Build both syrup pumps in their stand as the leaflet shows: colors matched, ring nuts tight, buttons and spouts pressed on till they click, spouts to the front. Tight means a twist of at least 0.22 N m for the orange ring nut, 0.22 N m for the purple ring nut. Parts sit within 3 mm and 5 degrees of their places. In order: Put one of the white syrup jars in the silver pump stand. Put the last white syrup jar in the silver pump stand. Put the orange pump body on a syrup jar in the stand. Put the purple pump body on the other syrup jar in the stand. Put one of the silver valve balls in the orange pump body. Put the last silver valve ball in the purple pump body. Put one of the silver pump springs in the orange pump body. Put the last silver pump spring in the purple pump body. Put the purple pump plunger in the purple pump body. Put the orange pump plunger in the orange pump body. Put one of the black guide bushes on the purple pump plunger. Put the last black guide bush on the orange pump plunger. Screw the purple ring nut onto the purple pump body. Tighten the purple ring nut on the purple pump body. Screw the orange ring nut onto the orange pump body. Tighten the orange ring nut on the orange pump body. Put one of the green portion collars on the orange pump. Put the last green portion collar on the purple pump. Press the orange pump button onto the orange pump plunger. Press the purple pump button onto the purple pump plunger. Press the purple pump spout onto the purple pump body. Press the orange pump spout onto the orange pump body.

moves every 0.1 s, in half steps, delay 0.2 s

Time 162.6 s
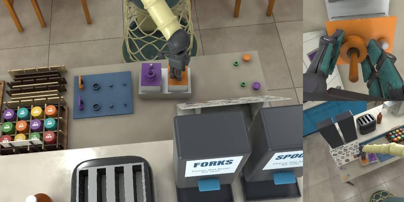C563 R512838455500600500547500588041e451714535

R502500502500508500500
hold
hold
R500502502500502500514
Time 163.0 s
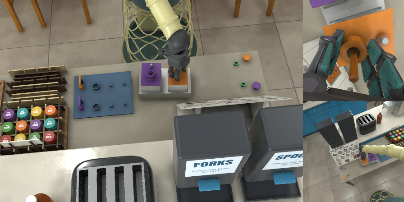C563 R512838455500600500555500584041e455713537

hold
R502502502500500500500
hold
hold
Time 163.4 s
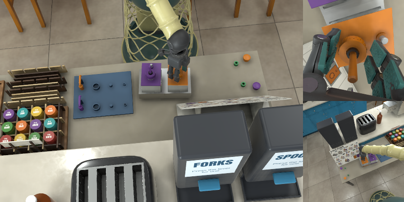C563 R512838455500600500555500583055e455713537

hold
R500452502
R500408502e478474534
R508394502500492500500e474476532
R524414502500480500500e484486518
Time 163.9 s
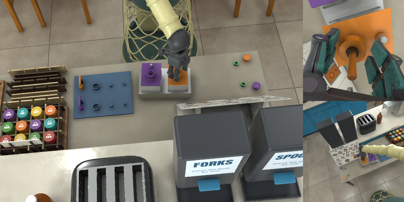C563 R512831455500600500555500583055e452710541

R560454500500452500500e498506488
R592494503500426502479e512530458
R598530503500422502500e524544444
R594552501500428500500e528550440
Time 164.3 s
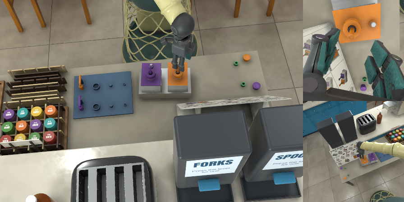C563 R521816456500600500531500595055e452711540

R590562503500430500500e532554440
R590564505500430500500
R590564505500430498500
R588564503500428498500e540566446
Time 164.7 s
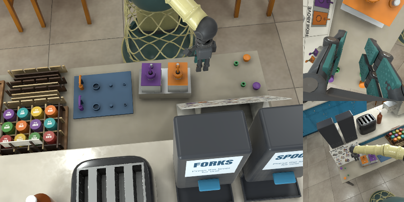C563 R541827456499600500476500597034e459723527

R588564503500428500500e542572446
R590564503500430500500e548574452
R590564503498430498500e552576458
R588564503498430498500e554580464
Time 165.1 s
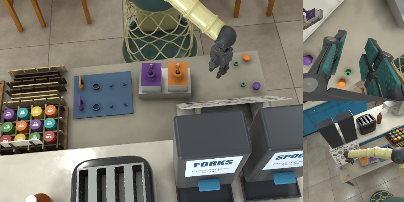C563 R561841457499600500429499571034e469738515

R586562503500430500500e556584468
R582560504500434500500e556580474
R566550504498448498500e546562484
R548534504498462498500e532544492
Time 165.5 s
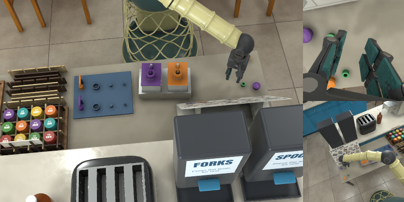C563 R580855457499600501403499525034e482757508

R524516502498480498500
hold
hold
R498498500500500500500
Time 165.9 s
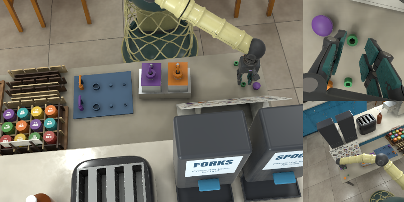C563 R589861458500600500400500501034e487763507

hold
hold
R502522498
R504542496
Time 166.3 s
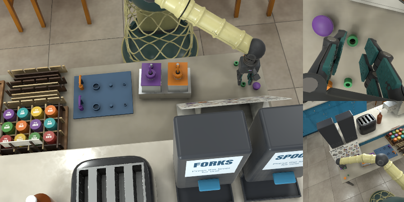C563 R589861458500600500400500501034e486763507

R504548496
R502536498
R500518502
R500506502
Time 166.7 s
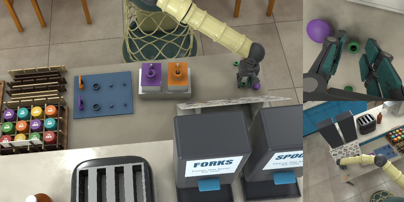C563 R589869457500600500400500501034e489767506

hold
R500500500500500500476
hold
hold
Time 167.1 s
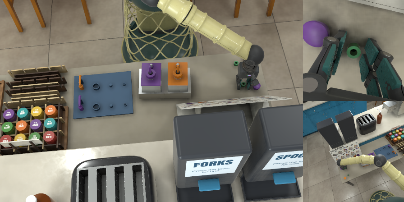C563 R589871457500600500400500501034e489768506

hold
hold
hold
R480472500e474480498
R456444498e450456498
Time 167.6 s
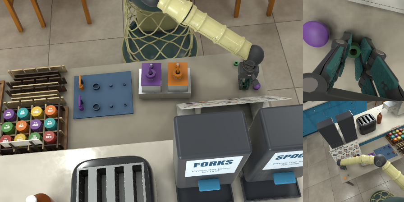C563 R589871457500600500400500501017e489768506

R432430494e432440498
R420432494e424438500
R416434493e418440503
R414434495e418444507
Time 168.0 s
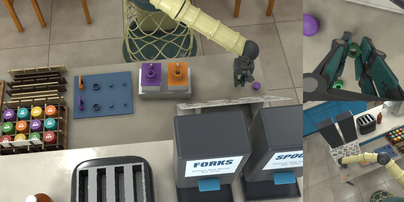C563 R578859456500600499400500501017e475756506

R412434495e418448508
R412434495e418452512
R414432493e418454514
R414432495e420456516
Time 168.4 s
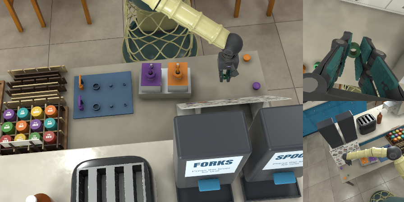C563 R560845455501600500400501501017e457744508

R414434495e420460518
R414434495e420464520
R412434493e422466524
R412436493e422470524
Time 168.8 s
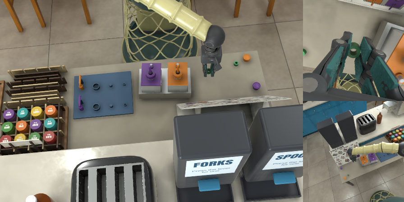C563 R541831454501600500400501501017e439734512

R412442495e422476524
R412452495e426480524
R424468494e438486520
R442482494e454494512
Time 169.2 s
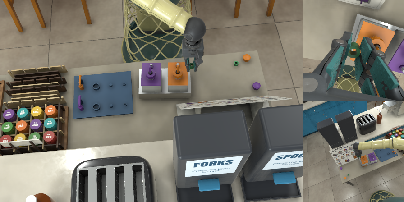C563 R521818453501600500400501501017e422729518

R468492496
hold
hold
hold
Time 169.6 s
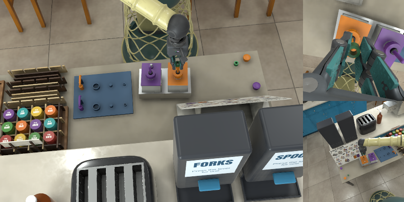C563 R511814452500600500400500501017e415728520

R502516512
R506530522
R506528518
R504520508
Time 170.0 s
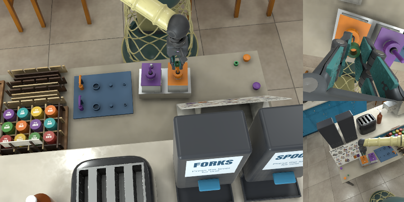C563 R511817454500600500400500501017e416728520

R502520502
R500526502e498510490
R500536500e498514488
R500544500e502514486
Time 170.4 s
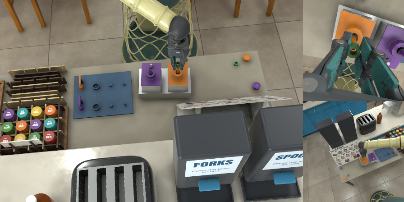C563 R512822455500600500400500501017e416729519

R500536500e502510490
R500522500e502506494
R500516500e500506496
R500514500e500504496
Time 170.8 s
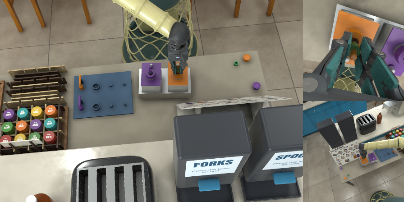C563 R512830455500600500400500501017e416731516

R502510500e500502498
hold
R500498502
hold
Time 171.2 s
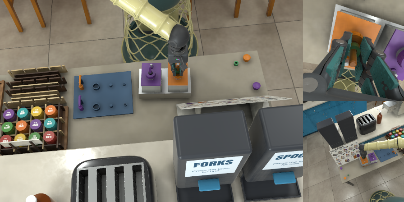C563 R512832455500600500400500501017e417732516

R500500500500500500515
hold
hold
hold
hold
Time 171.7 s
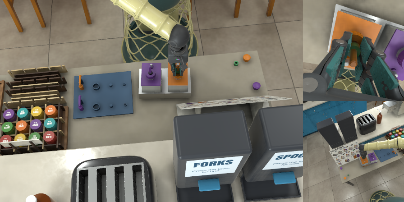C563 R512832455500600500400500501017e417732516

hold
hold
hold
R500452500
R504412504e494474526
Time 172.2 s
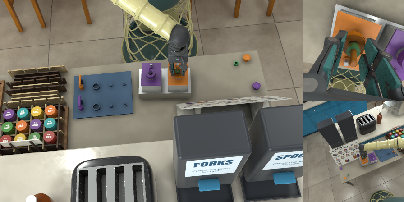C563 R512832455500600500400500501032e417732516

R530416516498498500500e510476520
R558454526500496500500e538484510
R582492532500494500500e560492500
R592516537500494500505e568502492
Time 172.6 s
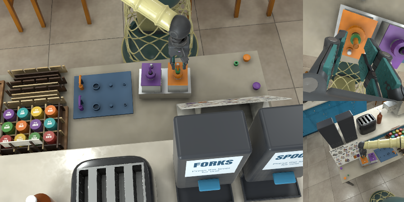C563 R516817457500600499400500500032e420727520

R588538539500494500500e572510486
R584556538500494500500e570516484
R580564536500494500497e570520484
R580564535500494498500e570524486
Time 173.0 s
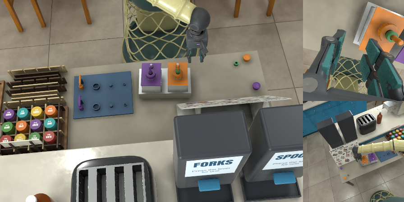C563 R535823465500600500400500496037e435728517

R580562535500494498500e572526488
R580562535500494500500e574528488
R580562533500494500500e574530488
R578562534500494498500e574532492
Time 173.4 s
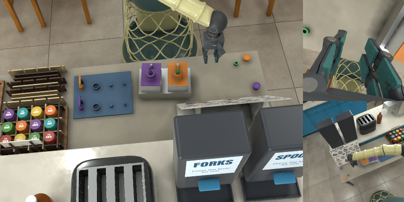C563 R553836473500600500400500491034e452734514

R578562536500496498500e574534496
R578560536500496498500e576536498
R574556534500494498500e570536498
R564550528e562534500
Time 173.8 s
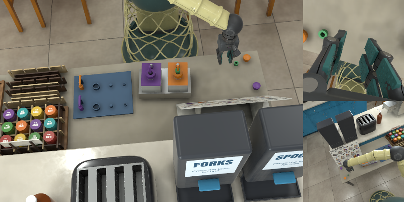C563 R570850480499600500401500487034e469742513

R544536520498498500500e544524502
R528522512498498500500e528516500
R514508506500498498500e512506500
R504502502e500502500
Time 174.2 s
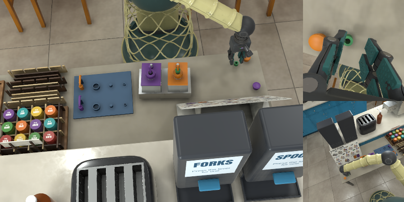C563 R583860486499600500401499485034e480748513

hold
hold
R500520500
R500542500
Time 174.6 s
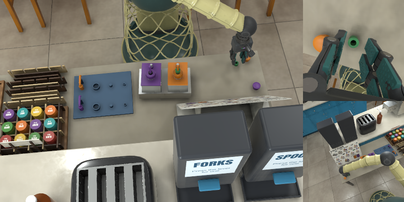C563 R584861486500600500401500484034e480748513

R500548500
R500538500
R500520502
hold
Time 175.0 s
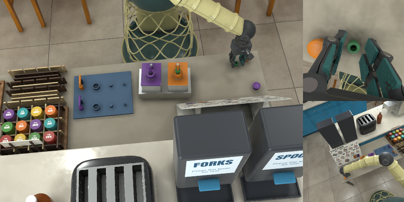C563 R584869486500600500401500484034e483752512

hold
R498500500500500500476
hold
R500500500
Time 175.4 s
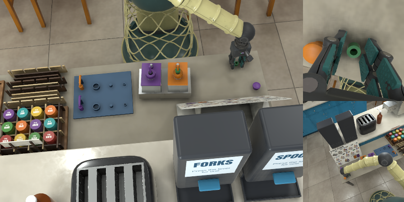C563 R584870486500600500401500484033e483752512

hold
hold
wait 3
R482472494e476486496
R462446486500502500500e452468498
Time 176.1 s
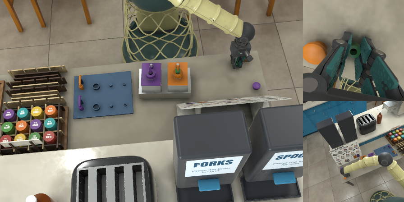C563 R584870486500600500401500484017e483752512

R440434480500504500500e434456500
R428436478500504500500e426456502
R424436475e422456505
R422436475502504502500e422460507
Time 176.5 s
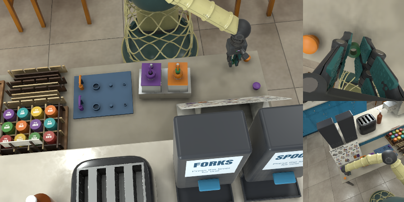C563 R574859483500600499401500486017e469743512

R422434472e422462508
R422436472500504502500e422466510
R422436474500504502500e422468512
R422434474500504500500e424470514
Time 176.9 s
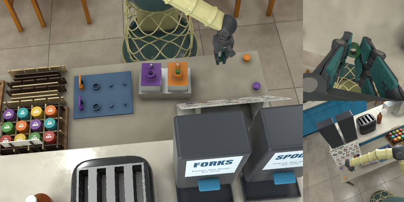C563 R557845477501600500401500488017e452734514

R422434474500504500500e426472516
R422436474502504502500e428476516
R422436472502504502500e430480518
R422438472500504502500e430482520
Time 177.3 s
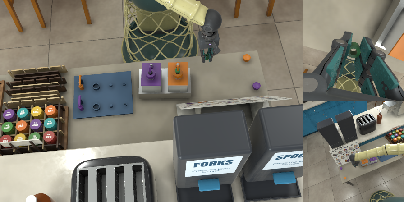C563 R540831472501600499400501491017e435728518

R420444472500504502500e430484520
R414452473500504502500e430488518
R408470469500504502500e428496514
R404488467500504500500e428502512
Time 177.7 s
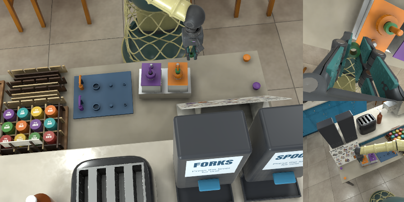C563 R522818466500600500400500494017e418725522

R404496467500506500500e430506512
R404496467500506502500e432508512
R406496469500504502500e436510512
R412496471500504502500e440510512
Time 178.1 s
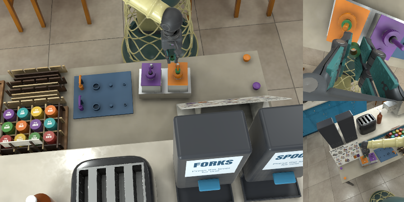C563 R501815459501600500400501498017e402726525

R430498476
R454498484500502500500
R480498492
R496498498
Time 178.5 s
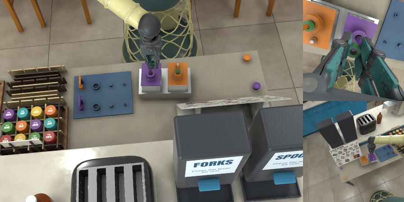C563 R483814453501600500400501501017e391728527

hold
hold
R502514512
R502528520
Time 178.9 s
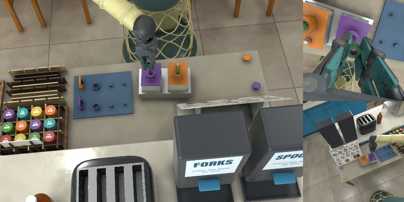C563 R482814452500600500400500501017e391728527

R502528516
R502520508
R502522502e498510492
R500528500e498512488
